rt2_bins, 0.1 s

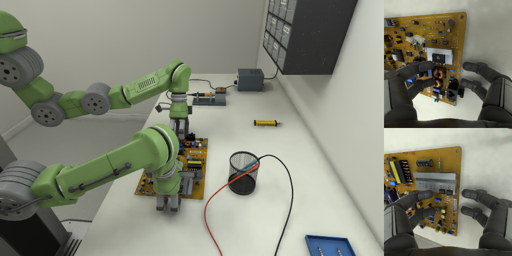R 602 -4 8, 1 34 -94, 0 -94 -34, 48, tips 18 -32 131, 18 32 130, -18 32 130, -18 -32 130. L 581 237 10, 0 -33 -94, 1 94 -33, 49, tips 18 33 131, 18 -32 131, -18 -32 131, -18 32 131. Camera 720 -398 504, -12 82 -56, 99 11 -4

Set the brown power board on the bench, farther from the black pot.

0 128 130 128 128 128 128 159 128 128 128 128 128 128 128 128 128 128 128 128 128 126 128 128 128 128 158 128 128 128 128 128 128 128 128 128 128 128 128
